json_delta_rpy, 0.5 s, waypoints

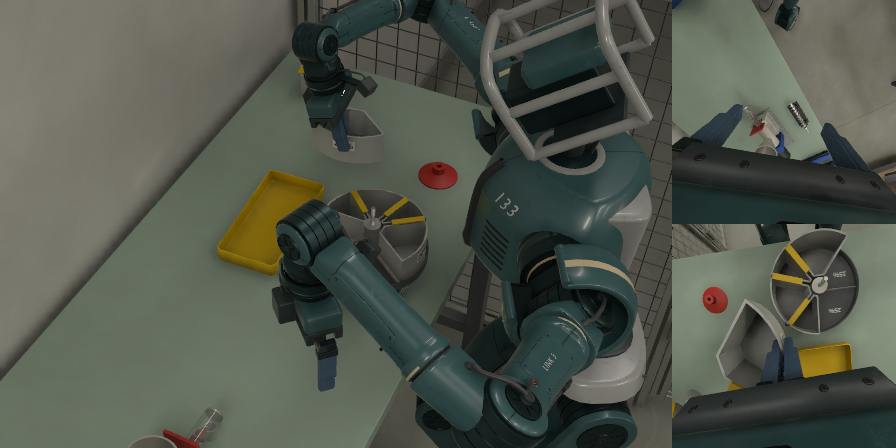R 351 -264 214, -24 8 -97, 33 94 -1, 4. L 401 299 347, 0 0 -100, -33 94 0, 110. Base. Camera 380 1124 1390, -1 -71 -71, -100 0 1

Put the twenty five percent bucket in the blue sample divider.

{"right": {"position": {"x": 33.8, "y": 112.7, "z": 11.0}, "rotation": {"roll": 0.4, "pitch": -0.2, "yaw": -41.5}, "grip": 0.00}, "left": {"position": {"x": -0.1, "y": 0.1, "z": 0.0}}}
